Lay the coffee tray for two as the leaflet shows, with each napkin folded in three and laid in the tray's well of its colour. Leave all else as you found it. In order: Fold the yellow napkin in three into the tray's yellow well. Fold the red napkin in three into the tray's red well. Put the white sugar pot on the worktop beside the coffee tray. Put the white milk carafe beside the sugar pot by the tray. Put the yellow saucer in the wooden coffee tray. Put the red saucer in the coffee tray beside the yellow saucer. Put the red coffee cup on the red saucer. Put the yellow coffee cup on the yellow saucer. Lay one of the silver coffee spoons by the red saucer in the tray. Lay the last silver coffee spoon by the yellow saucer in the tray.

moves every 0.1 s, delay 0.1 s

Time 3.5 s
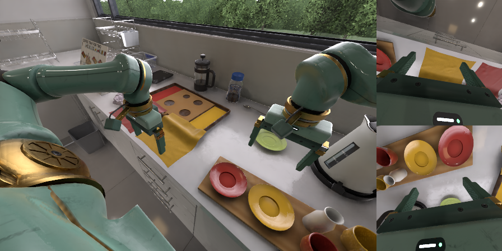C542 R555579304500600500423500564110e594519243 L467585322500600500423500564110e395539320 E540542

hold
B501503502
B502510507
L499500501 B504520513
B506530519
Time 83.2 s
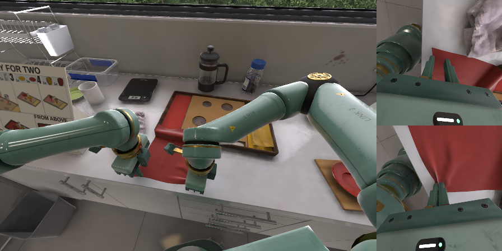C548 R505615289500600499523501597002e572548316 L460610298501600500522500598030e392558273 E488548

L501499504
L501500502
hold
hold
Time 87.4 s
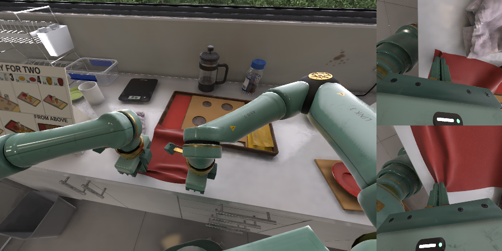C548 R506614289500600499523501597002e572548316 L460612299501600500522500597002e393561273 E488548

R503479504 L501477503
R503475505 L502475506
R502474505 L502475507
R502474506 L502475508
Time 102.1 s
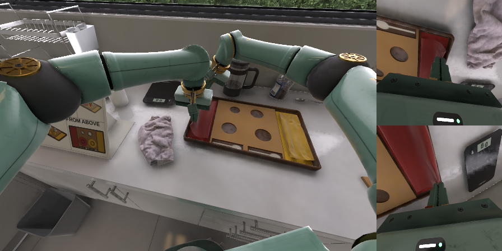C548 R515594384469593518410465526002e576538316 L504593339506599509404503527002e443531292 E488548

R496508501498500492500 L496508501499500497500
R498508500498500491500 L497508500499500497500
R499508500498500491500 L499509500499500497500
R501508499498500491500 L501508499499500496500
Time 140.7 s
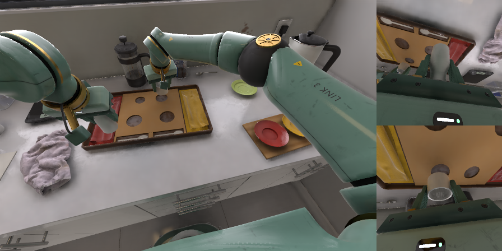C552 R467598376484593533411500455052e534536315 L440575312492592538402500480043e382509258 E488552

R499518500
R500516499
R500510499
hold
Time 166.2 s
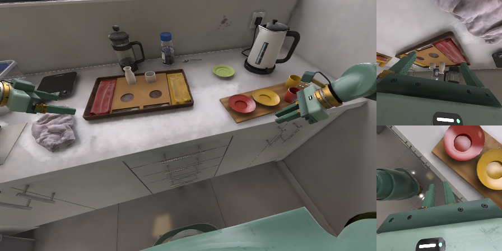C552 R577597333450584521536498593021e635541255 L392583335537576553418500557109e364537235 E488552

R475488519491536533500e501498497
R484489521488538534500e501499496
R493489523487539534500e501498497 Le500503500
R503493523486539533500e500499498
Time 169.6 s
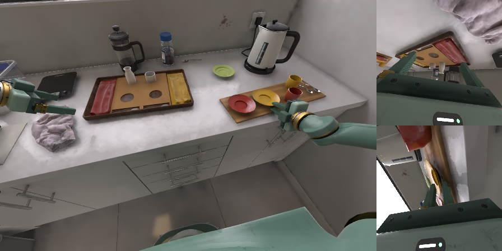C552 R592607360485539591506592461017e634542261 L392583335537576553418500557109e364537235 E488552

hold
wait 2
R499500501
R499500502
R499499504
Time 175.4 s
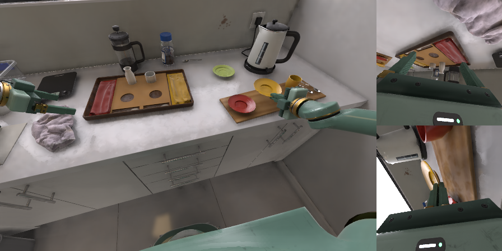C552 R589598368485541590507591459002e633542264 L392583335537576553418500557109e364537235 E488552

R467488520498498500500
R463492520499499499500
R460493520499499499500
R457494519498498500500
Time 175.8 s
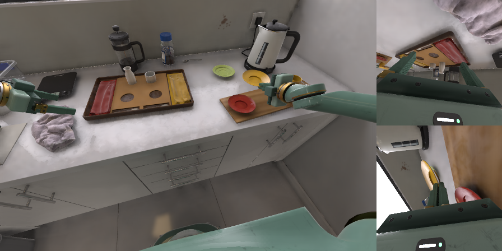C552 R575592377483545588509590456002e628544275 L392583335537576553418500557109e364537235 E488552

R455495518498498500500
R453496514
R452496511499499500500
R453497508498498500500
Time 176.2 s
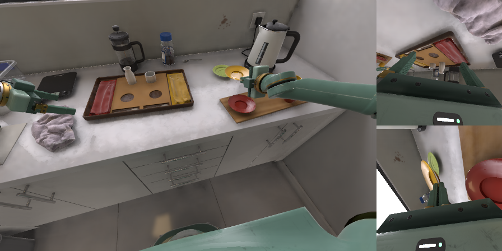C552 R556590385481547586510588454002e619547289 L392583335537576553418500557109e364537235 E488552

R454497506498498500500
R454498503499497499500
R454499502499496499500
R453500500499496500500e471501522
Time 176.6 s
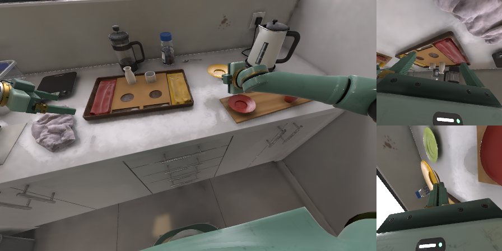C552 R536590388479550584512587452002e607549301 L392583335537576553418500557109e364537235 E488552

R453500499499496500500
R452501498499496500500
R453500497499496500500
R454501494499496500500
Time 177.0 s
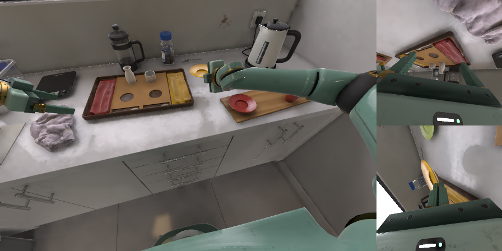C552 R516589387474552582516586451002e593549309 L392582335537576553418500557109e364537235 E488552

R455500493499496500500
R456501490499496499500
R456502487499495499500e468499509
R455505484499495499500
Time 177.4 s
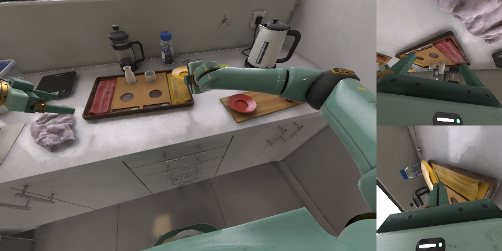C552 R496590385470554579519584450002e579551314 L392582335537576553418500557109e364537235 E488552

R454507483498495500500
R456511483498496500500
R459512485498496499500
R465516487498496499500
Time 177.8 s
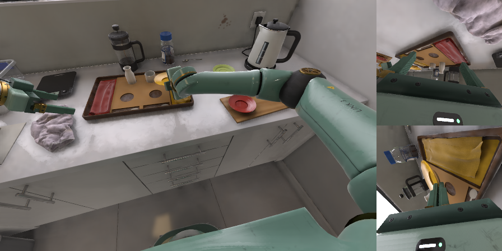C552 R477594378466556575524583449002e565553317 L392582335537576553418500557109e364537235 E488552

R473519489499497500500
R484520493500498500500
R492517496500499500500
R496510498e495502499
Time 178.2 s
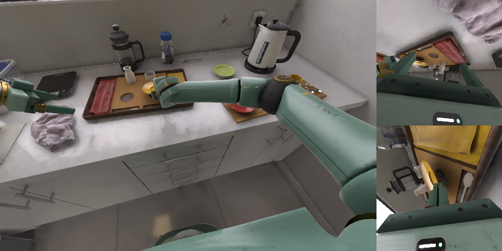C552 R465602374463558573527581449002e554557316 L392582335537576553418500557109e365537235 E488552

R499503499
hold
hold
hold
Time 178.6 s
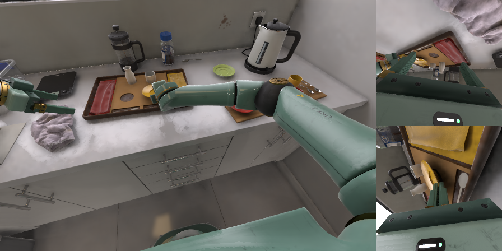C552 R464605374463558572527581448002e553558316 L392582335537576553418500557109e364537235 E488552

R500498500500500500500
hold
R500499499
R500501499
hold
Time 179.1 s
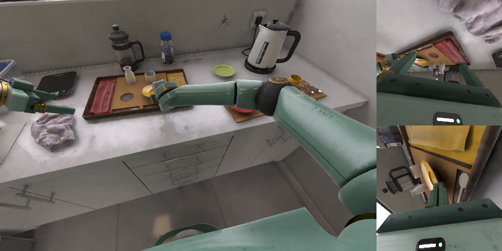C552 R463605374463558572527581448002e553558316 L392582335537576553418500557109e364537235 E488552

R500501500
R500502500
R500502500
R500501500
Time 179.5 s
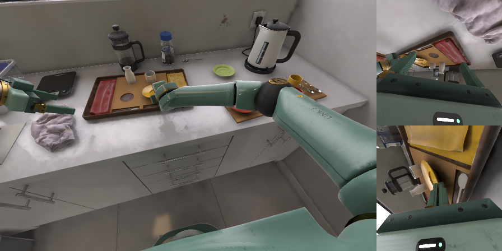C552 R463606374463558572527581448002e553558316 L392582335537576553418500557109e364537235 E488552

hold
hold
hold
R500500499
R501500499501500501500
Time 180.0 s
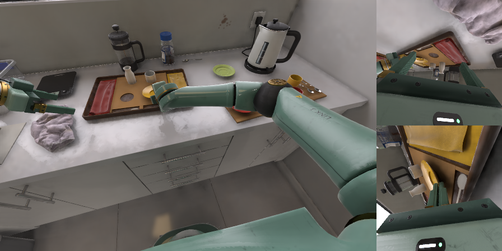C552 R463606374463558572527581448002e552559315 L392582335537576553418500557109e364537235 E488552

R501501499502500501500
R501501499502500501500
R501502499502500501500
R502501499502500501500
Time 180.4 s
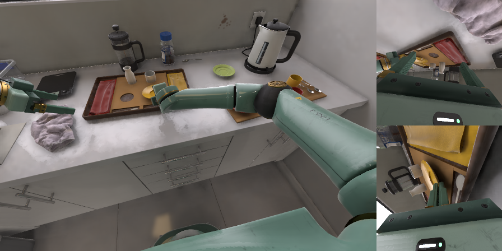C552 R463607374462556573526583450002e553560315 L392582335537576553418500557109e364537235 E488552

R502501499502500501500
R502501499
hold
hold
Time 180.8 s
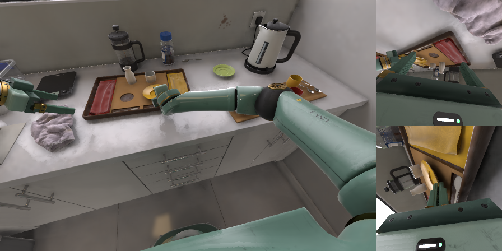C552 R464608373461554575525584452002e554561315 L392582335537576553418500557109e364537235 E488552

hold
R500500500
R500500500500500500514
R500500500500500500507
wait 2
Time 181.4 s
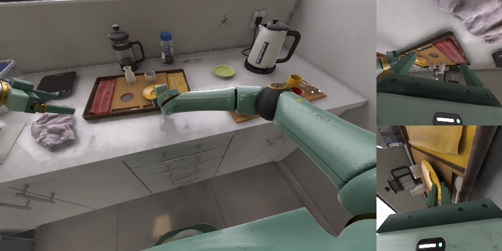C552 R464608374461554575525584452008e554561315 L392582335537576553418500557109e364537235 E488552

hold
R501500498
R502500497
R503499495
R503498494
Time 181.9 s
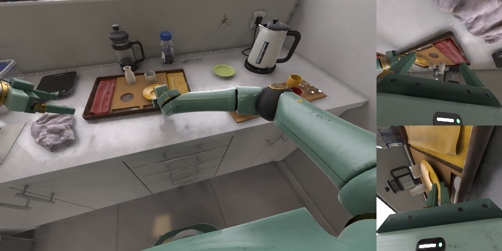C552 R464607373461554575525584452008e554561315 L392582335537576553418500557109e365537235 E488552

R504495492
R504493492
R505491491
R505490490
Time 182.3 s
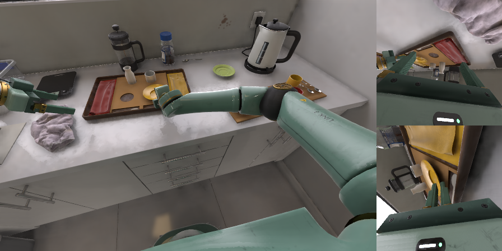C552 R466606370461554575525584452008e557561315 L392582335537576553418500557109e364537235 E488552

R503493493
hold
hold
R504492498
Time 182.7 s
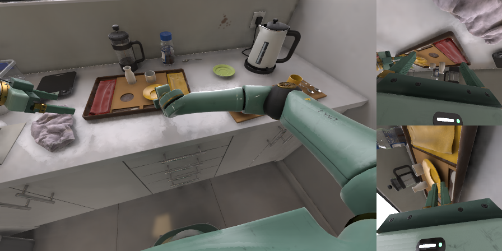C552 R467604368461554575525584452008e559561315 L392582335537576553418500557109e364537235 E488552

R509485495
R515482495500501500500
R521482497501503500503
R529484500501504500500e524491500
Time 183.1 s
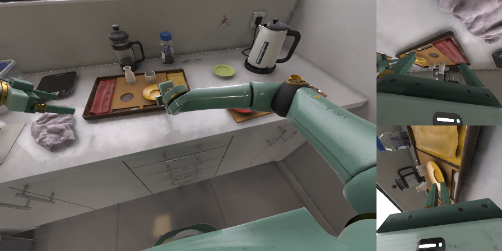C552 R472598366462554575524584452010e563559316 L392582335537576553418500557109e364537235 E488552

R536488503501505501500e529492498
R542491505502506501500e532495495
R545493506502507501504e534496493
R545495506502506501500
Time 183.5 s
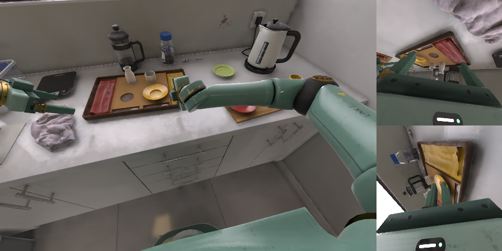C552 R488593367468552579520586452015e575556315 L392582335537576553418500557109e364537235 E488552

R545497506502506500500
R544497502501506500500
R543497499501506500500
R542499496502506500500
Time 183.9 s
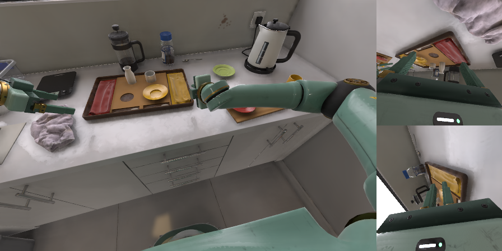C552 R507591369474550583515587453015e590555310 L392582335537576553418500557109e364537235 E488552

R542501493502505500500
R543501491501505500500e532494480
R545500489501505501500
R544501487502505500500
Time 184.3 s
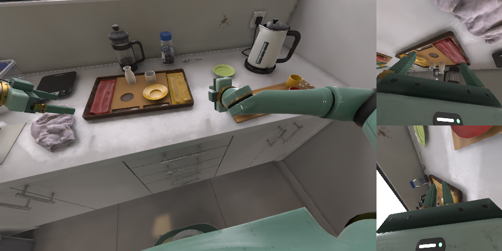C552 R525592366480548586511588454015e603554302 L392582335537576553418500557109e364537235 E488552

R543503485501505500500
R540504484501505500500
R537505483502505500500
R535506479502504500500
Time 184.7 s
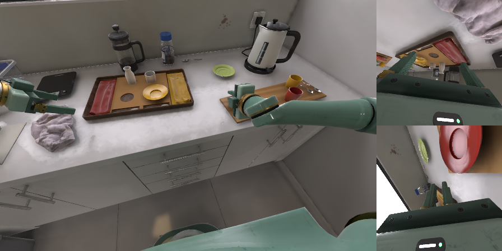C552 R543593360486546588507589455015e617552290 L392582335537576553418500557109e364537235 E488552

R534508475502502501500
R532513471503501501500
R528518470503500500500
R520520480503500500500
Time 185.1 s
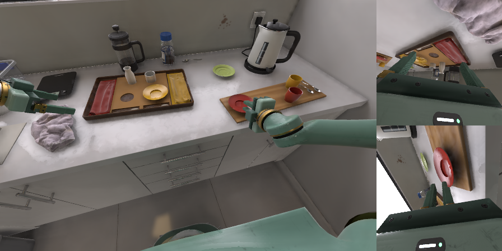C552 R557598349488542590505591458015e627550277 L392582335537576553418500557109e364537235 E488552

R512521493503500500500
R505518506
R500513512501500500500
R499506509
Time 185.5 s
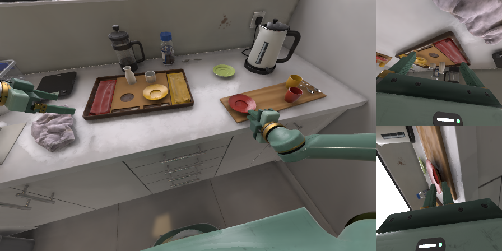C552 R562606347488539591505592461015e629551272 L392582335537576553418500557109e364537235 E488552

hold
hold
hold
R500500501
R500500502
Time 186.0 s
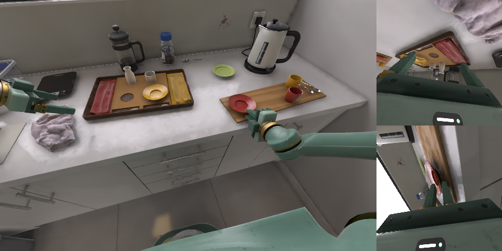C552 R561607349488539591505592462015e628552274 L392582335537576553418500557109e364537235 E488552

R499500504
R499500505
R499500506
R499499506
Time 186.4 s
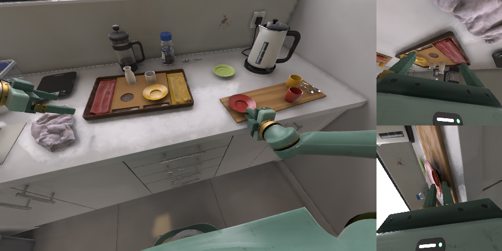C552 R561607350488539591505592462015e627552275 L392582335537576553418500557109e364537235 E488552

R500499506
R500499505e498498505
R499499504
hold
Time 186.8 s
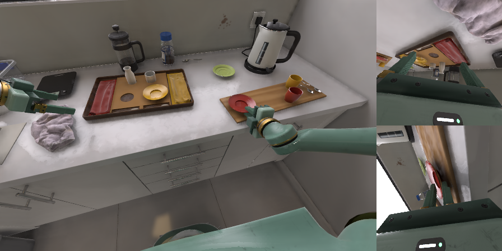C552 R561607353488539591505592461015e626552276 L392582335537576553418500557109e364537235 E488552

hold
hold
R500500500500500500496
hold
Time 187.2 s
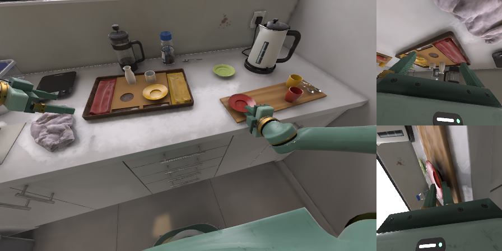C552 R561606353488539591505592461015e626552277 L392582335537576553418500557109e364537235 E488552

hold
hold
R501499500500500500497
hold
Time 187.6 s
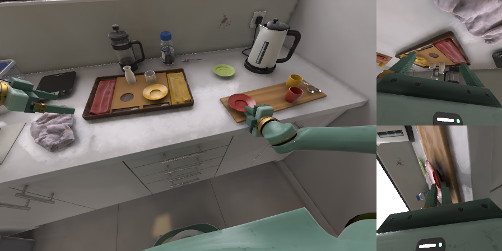C552 R561606353488539591505592461012e626552277 L392582335537576553418500557109e364537235 E488552

R500499499500500500493
hold
hold
hold
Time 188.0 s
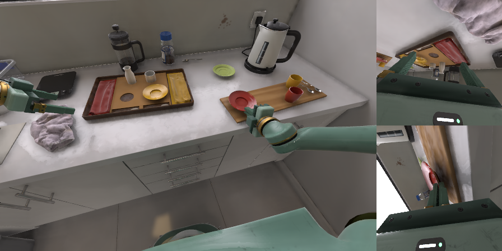C552 R561606353488539591505592461003e626551277 L392582335537576553418500557109e364537235 E488552

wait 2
R500491501
R499482502
R493475507499499500500
R485472512498498500500
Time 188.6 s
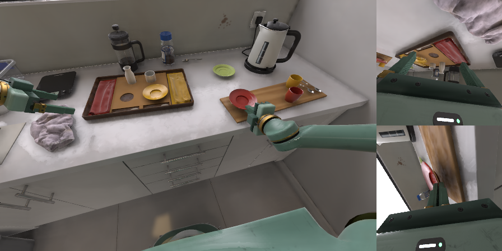C552 R561603354488539591505592461003e627550276 L392582335537576553418500557109e364537235 E488552

R475474518498498500500
R466479522498497500500
R461485523498496499500
R460489522498496499500e474501533
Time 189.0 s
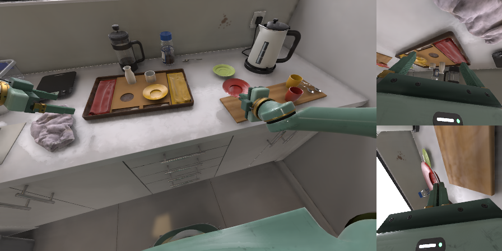C552 R551593361485543589507590458003e623550283 L392582335537576553418500557109e364537235 E488552

R459492519498496500500e471500532
R457494517498495500500
R455497516498495500500
R454497516499496500500
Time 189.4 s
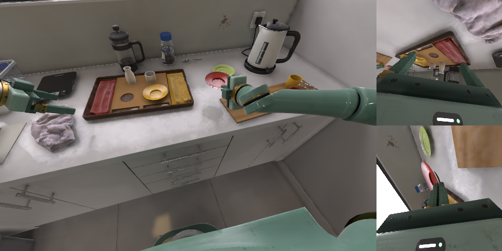C552 R533590370480546586511589455003e610551297 L392582335537576553418500557109e364537235 E488552

R454497513499496500500
R454497510499495500500
R454498506498495499500e465497519
R454499503498494499500e465496517
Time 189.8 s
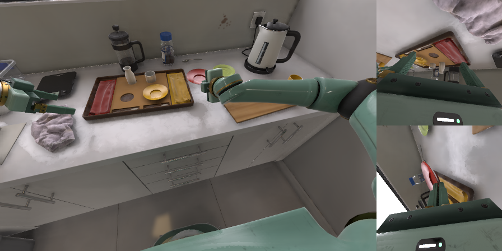C552 R513589376475548584514587454003e595552308 L392582335537576553418500557109e364537235 E488552

R454500502499494500500e466499514
R454501501499494500500
R454500499499493500500
R454499497499493500500
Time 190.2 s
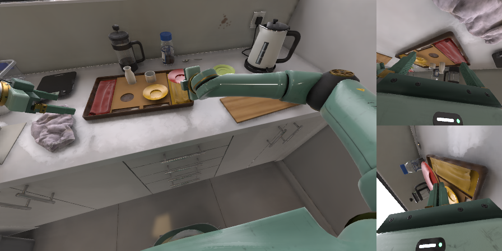C552 R493590378469551580519586453003e579552314 L392582335537576553418500557109e364537235 E488552

R454500496499493500500
R454502495499493499500
R454502494499494499500e463498503
R454502493499494500500e462497501
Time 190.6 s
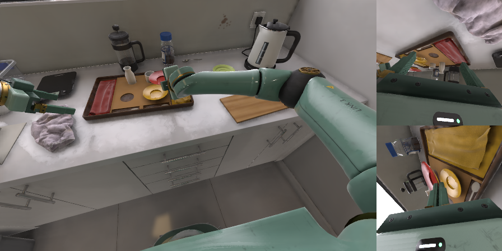C552 R473590376461553575525585453003e564552317 L392582335537576553418500557109e364537235 E488552

R451504491499494500500
R449506490498494499500
R451509489498493499500
R456511489499493499500
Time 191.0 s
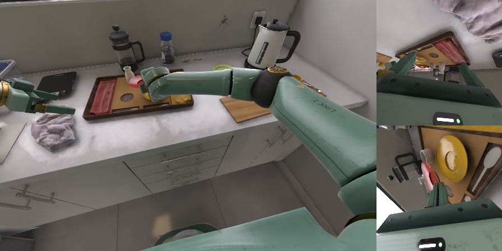C552 R452592373456556570530583453003e545552316 L392582335537576553418500557109e364537235 E488552

R464515490499495499500
R471519492499497500500
R481520494499498500500
R490519495
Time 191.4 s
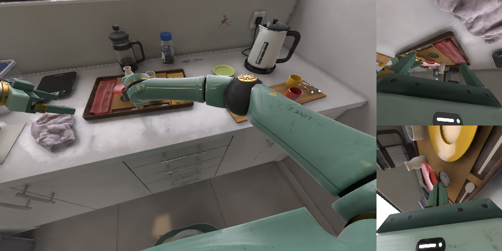C552 R435599369451558565535581454003e530554311 L392582335537576553418500557109e365537235 E488552

R497511497
R500504499
hold
hold
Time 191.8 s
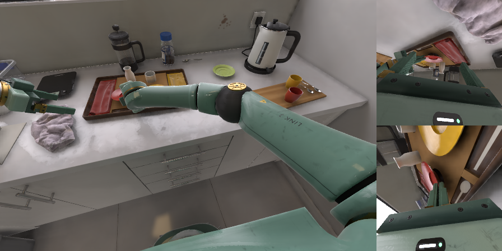C552 R432604368451559565536581454003e527557309 L392582335537576553418500557109e364537235 E488552

R500500500
R501501500
R501502500
R502502500501500501500
R501503500
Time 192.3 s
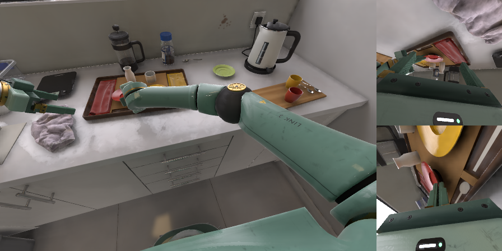C552 R432605368451559565536581453003e527557309 L392582335537576553418500557109e365537235 E488552

R501503500
R501502500
hold
R501500499
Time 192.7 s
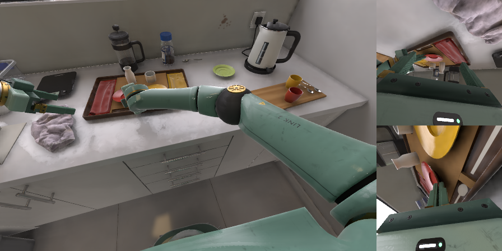C552 R433606369451558565535582454003e527558309 L392582335537576553418500557109e365537235 E488552

hold
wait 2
R500499500501500501500
R499500501
R499502501502500501500
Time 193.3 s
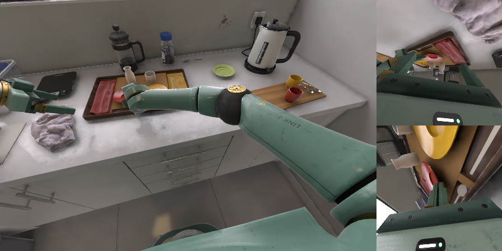C552 R433606369450557565535582454003e527559309 L392582335537576553418500557109e365537235 E488552

R500503500503500501500
R500502499502500502500
R501501499
hold
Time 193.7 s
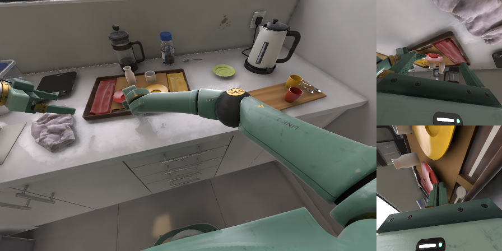C552 R432608369449554567533584457003e527560308 L392582335537576553418500557109e365537235 E488552

hold
hold
R500500500500500500515
R500500500500500500507
hold
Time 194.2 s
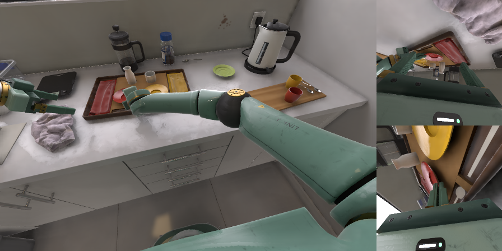C552 R432607369449554567533584457012e527561308 L392582335537576553418500557109e364537235 E488552

hold
hold
hold
R501501499
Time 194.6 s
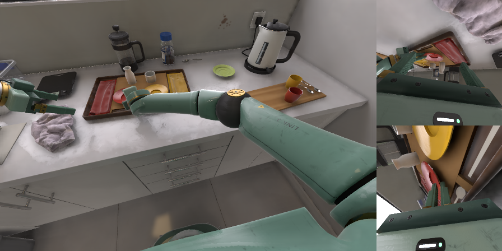C552 R432608369449554567533584457008e527561308 L392582335537576553418500557109e364537235 E488552

R502501498
R504500497
R505498495e506497504
R506496493e508496505
